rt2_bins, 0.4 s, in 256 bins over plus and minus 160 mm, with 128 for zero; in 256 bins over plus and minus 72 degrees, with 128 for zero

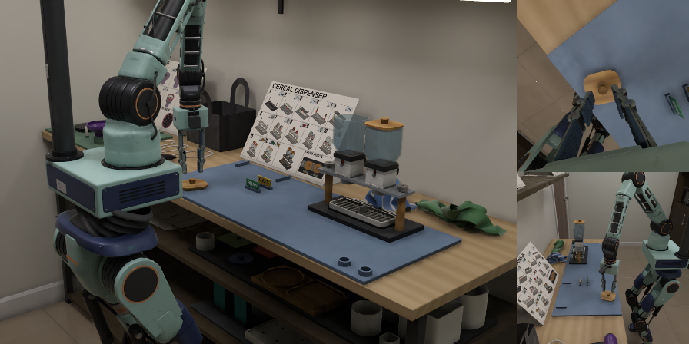R 378 260 78, 0 -1 -100, 95 -32 0, 38. Base. Camera -716 -1325 669, 62 72 -30, 76 -65 1

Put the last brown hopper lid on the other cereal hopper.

0 128 128 122 128 128 128 185 128 128 128
